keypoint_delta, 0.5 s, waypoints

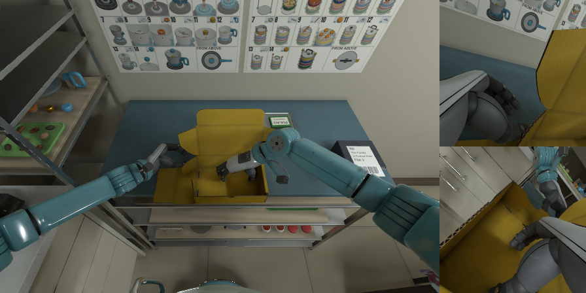R 57 605 341, 0 100 7, -100 -1 5, 74, tips 15 2 125, 21 89 125, 4 94 126. L -115 583 405, 85 50 15, 18 0 -98, 25, tips 15 -27 125, 21 -67 125, 4 -68 126. Base. Head 0 52. Camera 622, 0 79 62, 100 0 0

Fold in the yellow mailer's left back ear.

R500510499509498498500501498t500498500i501505500m500500500 L529522493515465474524465484t501503500m500501500 B500500500 E501500
